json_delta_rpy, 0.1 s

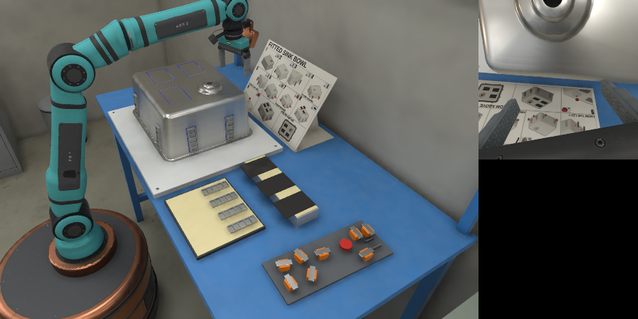R 739 -196 221, 3 0 -100, -6 100 0, 110. Base. Camera -126 -1105 794, 55 56 -63, 71 -70 0

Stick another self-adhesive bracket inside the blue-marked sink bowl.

{"arm": {"position": {"x": 8.8, "y": 11.2, "z": -6.5}, "rotation": {"roll": 0.1, "pitch": 2.6, "yaw": -3.4}}}
